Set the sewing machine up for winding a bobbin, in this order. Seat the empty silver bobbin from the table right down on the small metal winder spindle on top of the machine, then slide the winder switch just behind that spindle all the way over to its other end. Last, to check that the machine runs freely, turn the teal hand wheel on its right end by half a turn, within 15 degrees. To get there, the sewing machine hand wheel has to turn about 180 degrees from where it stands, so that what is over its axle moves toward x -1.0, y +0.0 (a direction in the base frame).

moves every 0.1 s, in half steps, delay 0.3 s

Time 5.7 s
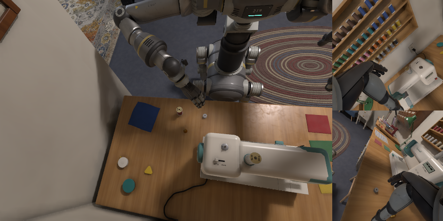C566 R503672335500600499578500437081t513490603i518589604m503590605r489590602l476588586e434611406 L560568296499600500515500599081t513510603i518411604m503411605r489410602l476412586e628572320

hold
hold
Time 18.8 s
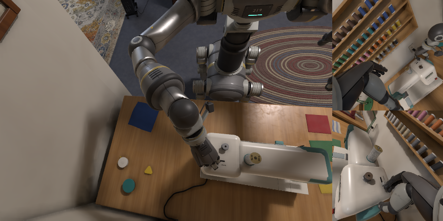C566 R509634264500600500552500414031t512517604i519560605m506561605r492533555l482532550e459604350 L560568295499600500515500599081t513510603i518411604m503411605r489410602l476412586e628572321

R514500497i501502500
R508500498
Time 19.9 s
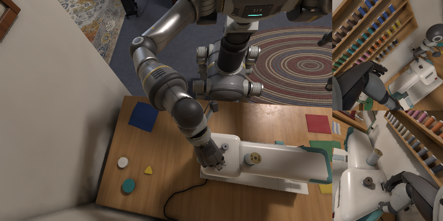C566 R510631264500600500552500414032t512517604i521563606m506561605r492533555l482532550e459603350 L560568295499600500515500599081t513510603i518411604m503411605r489410602l476412586e628572321

R498496502500502500500t500498500i500502500m500503500
R488476503504506498500t500494500i500506500m500506500
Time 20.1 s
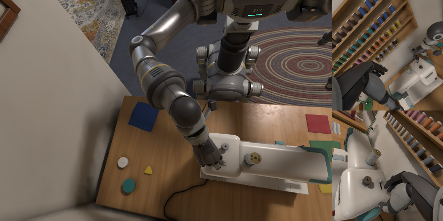C566 R510631264500600500552500414032t512517604i520562605m506561605r492533555l482532550e459603350 L560568296499600500515500599081t513510603i518411604m503411605r489410602l476412586e628572321

R478460503510512495500t500491500i500509500m500509500e500472502
R470466506519520491500t500489500i500510500m500510500
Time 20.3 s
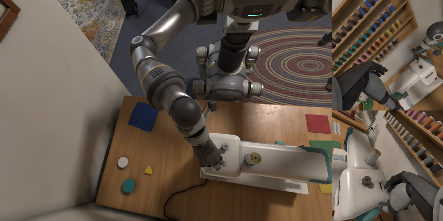C566 R509631264500600500552500414032t512517604i520562605m506561605r492533555l482532550e459603350 L560568295499600500515500599081t513510603i518411604m503411605r489410602l476412586e628572321

R467482510525524489500t500489500i500510500m500511500
R469498512527526489500t500489500i500511500m500511500
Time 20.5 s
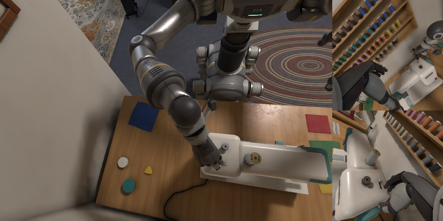C566 R508628264501600502549501413039t512514604i520566605m506565605r492533555l482532550e459600350 L560568295499600500515500599081t513510603i518411604m503411605r489410602l476412586e628572321

R473504513527528489500t500489500i500509500m500511500
R473508513527528489500t500489499i500508500m500511500
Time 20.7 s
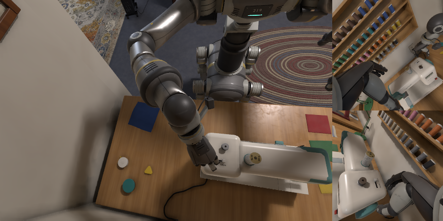C566 R505625265505599510542507410053t512507604i520572605m506572605r492533555l482532550e459598350 L560568296499600500515500599081t513510603i518411604m503411605r489410602l476412586e628572321

R473508513527528487500t500492499i500506500m500509500
R471510514527528487500i500506499
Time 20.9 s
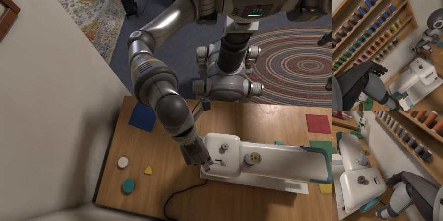C566 R502625267511598519534514407067t512500605i520579605m506579605r492533555l482532550e459598350 L560568295499600500515500599081t513510603i518411604m503411605r489410602l476412586e628572320

R471510514525526489500
R471510514525526489500
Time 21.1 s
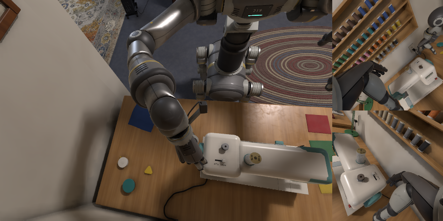C566 R499625268517595527524522406081t512493604i520585605m506586605r492533555l482532550e459598350 L560568295499600500515500599081t513510603i518411604m503411605r489410602l476412586e628572321

R473510515527528489500
R473510515527528489500
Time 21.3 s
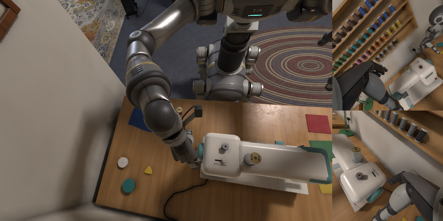C566 R496626270525591533516530406081t512490603i520588605m506590605r492533555l482532550e459598350 L560568295499600500515500599081t513510603i518411604m503411605r489410602l476412586e628572320

R473510515527526489500
R471510514525526487500
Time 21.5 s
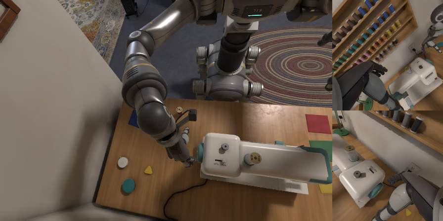C566 R494627272532586539508538408081t512490603i520589604m506590605r492533555l482532550e459599351 L560568295499600500515500599081t513510603i518411604m503411605r489410602l476412586e628572321

R473510513525528487500
R477512511527528489500
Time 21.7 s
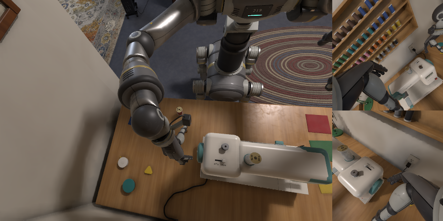C566 R491628274539581543501547412081t512490603i520589604m506590605r492533555l482532550e459599351 L560568295499600500515500599081t513510603i518411604m503411605r489410602l476412586e628572321

R486516507527526489500e504500494
R494518502527526489500
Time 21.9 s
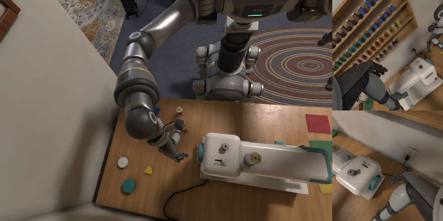C566 R488629275548575546494555417081t512490603i520589604m506590605r492533555l482532550e458600351 L560568295499600500515500599081t513510603i518411604m503411605r489410602l476412586e628572321

R498518498525528489500
R502522496525528487500
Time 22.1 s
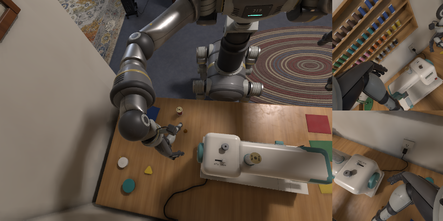C566 R486630276555568548489563424081t512490603i520589604m506590605r492533555l482532550e459600351 L560568296499600500515500599081t513510603i518411604m503411605r489410602l476412586e628572320

R502522496527526487500
R502520496527526489500
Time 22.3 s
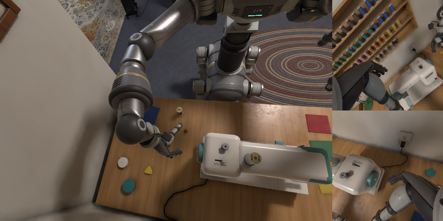C566 R486631276563561548484571431081t512490603i520589604m506590605r492533555l482532550e460601349 L560568295499600500515500599081t513510603i518411604m503411605r489410602l476412586e628572320

R502520498527528489500
R500520498525528489500
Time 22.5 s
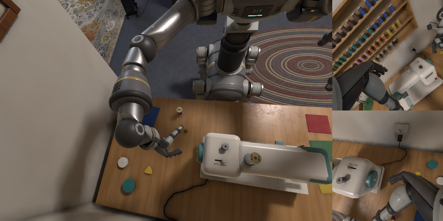C566 R487634276570553547481578440081t512490603i520589604m506590605r492533555l482532550e461603348 L560568296499600500515500599081t513510603i518411604m503411605r489410602l476412586e628572320

R500522498525526487500
R502522498525526487500
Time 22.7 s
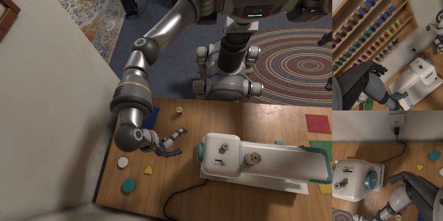C566 R487636276577546545479584450081t512490603i520589604m506590605r492533555l482532550e462604347 L560568295499600500515500599081t513510603i518411604m503411605r489410602l476412586e628572320

R502520498527528489500
R502520500527528489500
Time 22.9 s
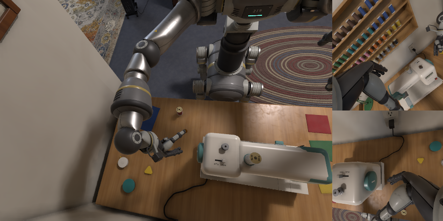C566 R487637275583539540478589461081t512490603i520589604m506590605r492533555l482532550e463606346 L560568296499600500515500599081t513510603i518411604m503411605r489410602l476412586e628572320

R502520500525528489500
R502522500525528487500
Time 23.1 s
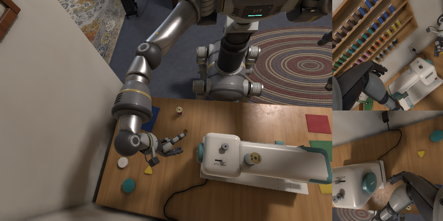C566 R488640275588531535479593472081t512490603i520589604m506590605r492533555l482532550e464608345 L560568295499600500515500599081t513510603i518411604m503411605r489410602l476412586e628572320

R502520498527526487500
R502520498527526489500
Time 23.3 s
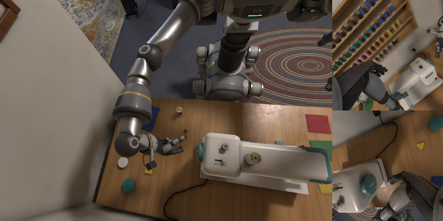C566 R488641275593524528480597483081t512490603i520589604m506590605r492533555l482532550e464610345 L560568295499600500515500599081t513510603i518411604m503411605r489410602l476412586e628572320

R504520500525526489500
R502520502525528487500
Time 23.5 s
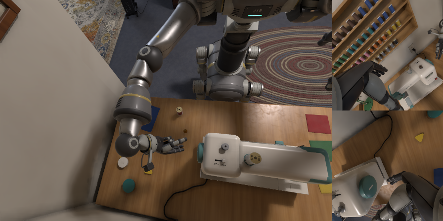C566 R488643274596517520483598494081t512490603i520589604m506590605r492533555l482532550e464612345 L560568295499600500515500599081t513510603i518411604m503411605r489410602l476412586e628572320

R504520498527528487500e491512510
R512520493527528489500e498512504
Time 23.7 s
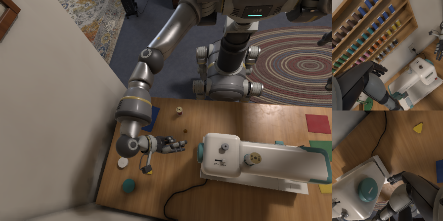C566 R489645274598512512487599505081t512490603i520589604m506590605r492533555l482532550e464614346 L560568295499600500515500599081t513510603i518411604m503411605r489410602l476412586e628572320

R523518487525526489500e502516502
R539516484519520491500
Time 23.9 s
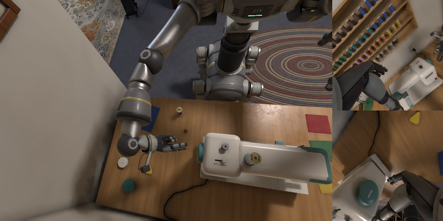C566 R489647274600507503493599516081t512490603i520589604m506590605r492533555l482532550e463616347 L560568296499600500515500599081t513510603i518411604m503411605r489410602l476412586e628572320

R551512479514514493500
R549504483508508496500
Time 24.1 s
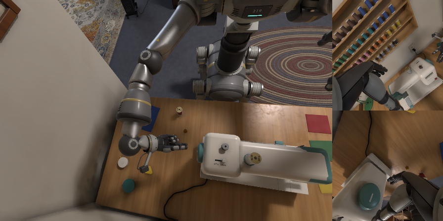C566 R491649272600503493499597526081t512490603i520589604m506590605r492533555l482532550e463618347 L560568295499600500515500599081t513510603i518411604m503411605r489410602l476412586e628572321

R539502490
R518500497
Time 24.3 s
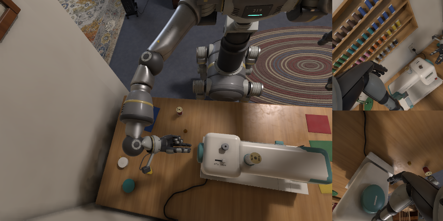C566 R495651270599501487504595532081t512490603i520589604m506590605r492533555l482532550e464619347 L560568296500600500515500599081t513510603i518411604m503411605r489410602l476412586e628572320

hold
hold
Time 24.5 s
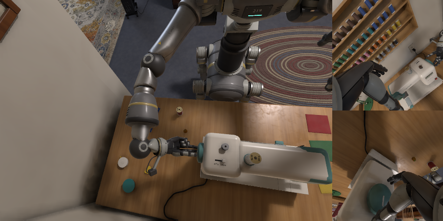C566 R500651268599500485505594534081t512490603i520589604m506590605r492533555l482532550e465620346 L560568295499600500515500599081t513510603i518411604m503411605r489410602l476412586e628572320

hold
Rt500501500i500498500m499498500
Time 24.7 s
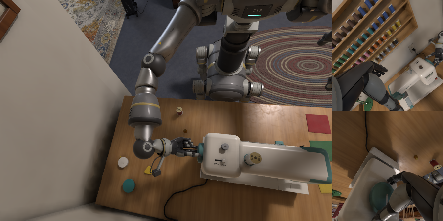C566 R502651268599500485505594534081t512490603i520589604m506590605r492533555l482532550e465620346 L560568296499600500515500599081t513510603i518411604m503411605r489410602l476412586e628572321

Rt500504501i500495501m499495500
Rt500507501i500493501m500491500
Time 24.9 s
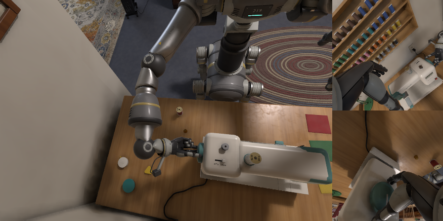C566 R502651268599500485505594534081t512490603i520589604m506590605r492533555l482532550e465620346 L560568295499600500515500599081t513510603i518411604m503411605r489410602l476412586e628572320

R500500500t500508501i500493501m500490500
Ri500494500m500495500
